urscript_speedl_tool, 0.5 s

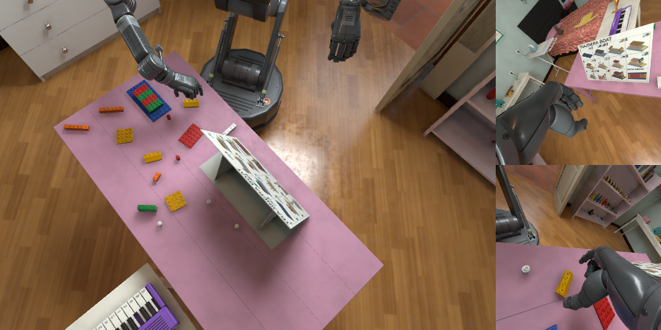R -205 1151 758, 0 100 0, 100 0 8, 56, tips 15 -2 125, 15 95 126, 6 44 74, -10 40 66, -21 39 60. L 279 815 697, 0 100 0, 8 0 100, 26, tips 15 -26 124, 21 -67 126, 4 -67 125, -12 -68 122, -28 -70 109. Base. Camera 1223, 2 93 37, 100 -3 0

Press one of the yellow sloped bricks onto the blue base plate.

speedl(in_tool([0.000, -0.002, 0.017, 0.00, 0.00, -0.02]), a=5) # right
rq_move(105) # right
set_thumb([0.000, 0.000, 0.000]) # right
set_index([0.000, 0.000, 0.000]) # right
set_middle([0.000, 0.000, 0.000]) # right
set_ring([0.000, 0.000, 0.000]) # right
set_little([0.000, 0.000, 0.000]) # right
speedl(in_tool([0.000, 0.000, 0.000, 0.00, 0.00, 0.00]), a=5) # left
rq_move(186) # left
set_thumb([0.000, 0.000, 0.000]) # left
set_index([0.000, 0.000, 0.000]) # left
set_middle([0.000, 0.000, 0.000]) # left
set_ring([0.000, 0.000, 0.000]) # left
set_little([0.000, 0.000, 0.000]) # left
set_base([0.000, 0.000, 0.000])
